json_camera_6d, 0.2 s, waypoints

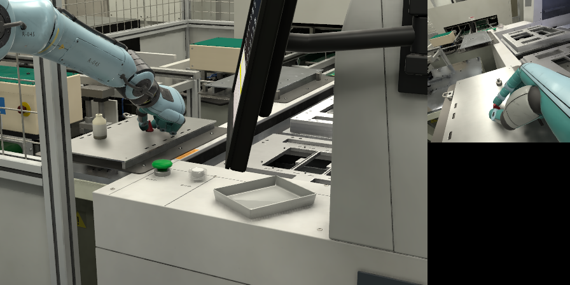R -143 -43 1632, -35 53 78, 86 -15 48, 0, tips 18 41 148, 19 67 149, 7 52 88, -12 48 78, -25 47 70. Camera 442, -1 -96 -27
{"arm": {"position": [-0.143, -0.043, 1.632], "rotation": [-0.369, -0.836, 0.406, 0.863, -0.146, 0.484], "gripper": 0.000, "thumb": [0.018, 0.041, 0.148], "index": [0.019, 0.067, 0.149], "middle": [0.007, 0.052, 0.088], "ring": [-0.012, 0.048, 0.078], "little": [-0.025, 0.047, 0.070]}}

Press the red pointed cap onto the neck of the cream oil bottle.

{"arm": {"position": [-0.143, -0.043, 1.632], "rotation": [-0.369, -0.836, 0.406, 0.863, -0.146, 0.484], "gripper": 0.000, "thumb": [0.019, 0.053, 0.144], "index": [0.021, 0.057, 0.146], "middle": [0.007, 0.052, 0.084], "ring": [-0.012, 0.048, 0.075], "little": [-0.025, 0.047, 0.068]}}
